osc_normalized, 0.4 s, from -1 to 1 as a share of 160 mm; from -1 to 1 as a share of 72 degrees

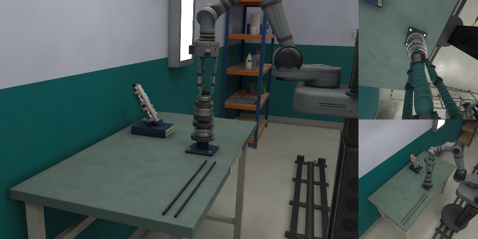R 510 133 263, 0 0 -100, -47 -88 -1, 38. Base. Camera 116 1547 516, 32 -91 -25, -94 -34 2

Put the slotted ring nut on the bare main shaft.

[0.005, -0.004, -0.006, 0.000, 0.000, -0.615, 0.55, 0.000, 0.000, 0.000]
